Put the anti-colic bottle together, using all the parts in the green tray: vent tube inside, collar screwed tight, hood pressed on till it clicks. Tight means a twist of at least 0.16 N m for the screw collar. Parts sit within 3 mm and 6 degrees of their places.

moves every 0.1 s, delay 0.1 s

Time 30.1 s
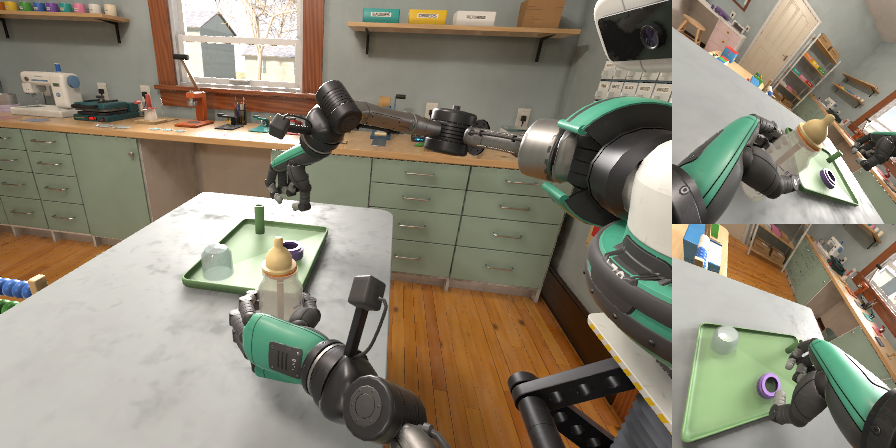C523 R480562413500600499431500572020t517522607i517571608m506543574r490541566l479539560e563527448 L485572351492518598600502508047t516486624i521425625m505424625r487422621l472413610e559572236

R497519519500515500500
R498512508500508500500
hold
hold
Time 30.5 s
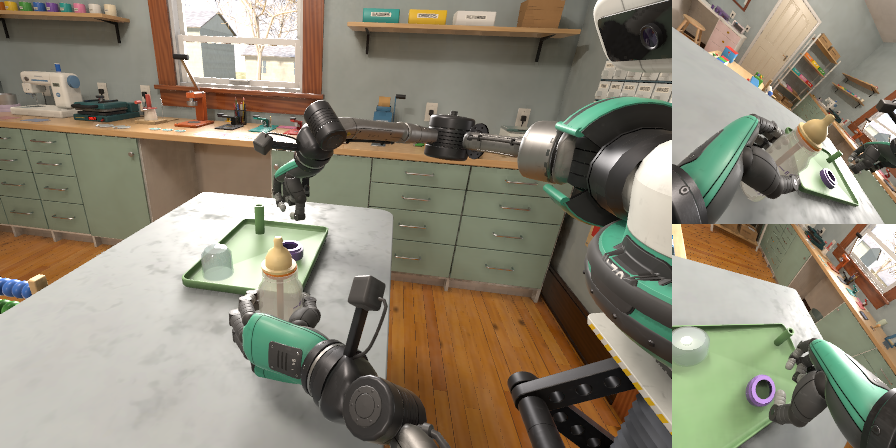C523 R480569420500600500446500584020t517522607i517571608m506543574r490541566l479539560e563530448 L485572351492518598600502508047t516486624i521425625m505424625r487422621l472413610e559572236

hold
Rt500500501i500501502m500500501
Rt500495508i500508511m499501512
Rt502483516i501521517m498515535
Rt499472515i504527513m499537546
Rt500473507i505522504m501557535
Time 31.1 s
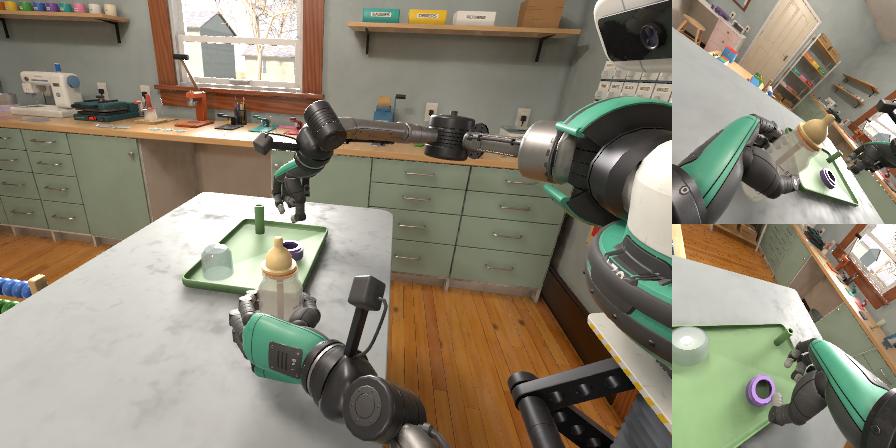C523 R480569420500600500446500584034t518515616i517583620m505545591r490541566l479539560e563530448 L485572351492518598600502508047t516486624i521425625m505424625r487422621l472413610e559572236

Rt498485500i506511500m502546515
Rt498493498i503505499m501527501
Rm500509499
hold
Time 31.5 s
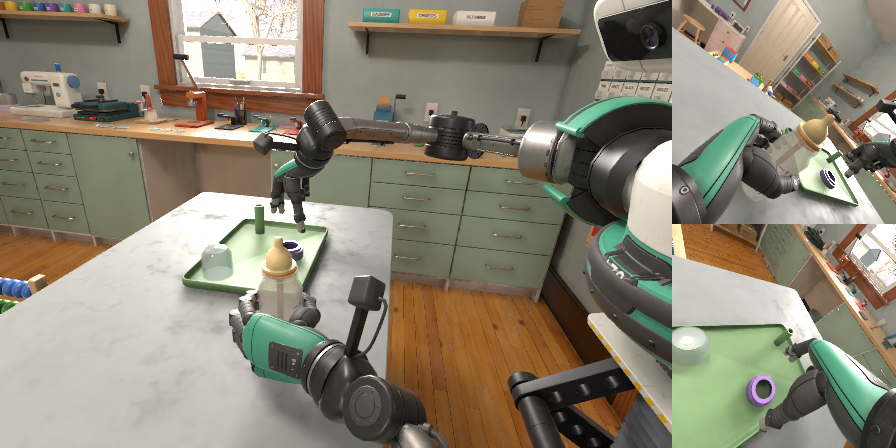C523 R480569420500600500446500584096t516489623i523605624m506603626r490541566l479539560e563530448 L485572351492518598600502508047t516486624i521425625m505424625r487422621l472413610e559572236

hold
R499513498t500509502i500497501m500497500
R499526497t500510502i500491501m500491500
R499533497t500509501i500489501m500488500
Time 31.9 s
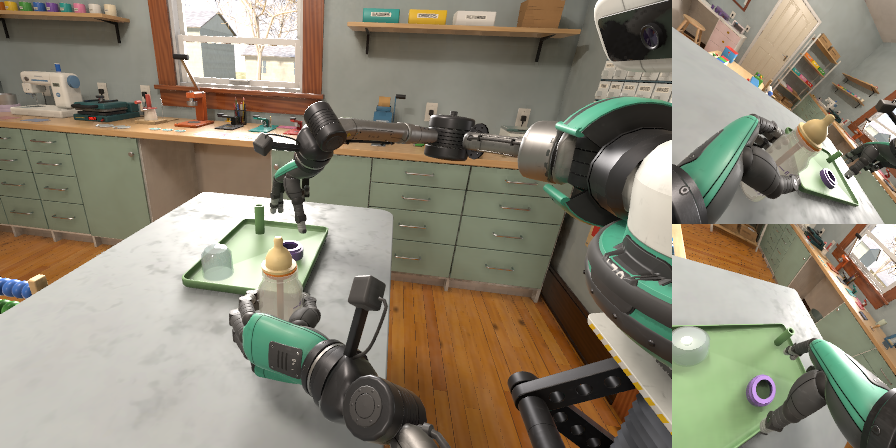C523 R480570420500600500446500584096t515489623i523605624m506605625r490541566l479539560e563530448 L485572351492518598600502508047t516486624i521425625m505424625r487422621l472413610e559572236

R500531498t500505500m500490500
R501526498t500504500i501496500m500495500
R501519499
R500511499t500514501i500493501m500493500r500500498l500500498
